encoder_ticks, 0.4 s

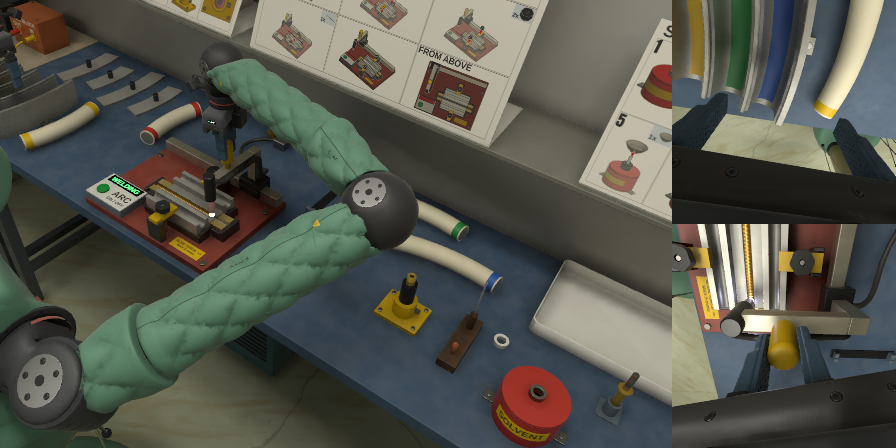R joints 123 33 -100 112 -62 88 -32, 631 -23 203, 0 0 -100, 95 31 0, 28. L joints -54 86 81 114 99 -116 22, 507 652 167, 0 0 -100, 0 -100 0, 110. Torso joints 472. Camera -112 -808 992, 62 40 -68, 60 -79 8
3447,2422,912,3321,1347,3047,1685,28,1435,3028,2974,3346,3179,732,2304,110,472

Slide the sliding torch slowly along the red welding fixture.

3447,2424,911,3321,1346,3050,1683,22,1435,3028,2974,3346,3179,732,2304,110,472
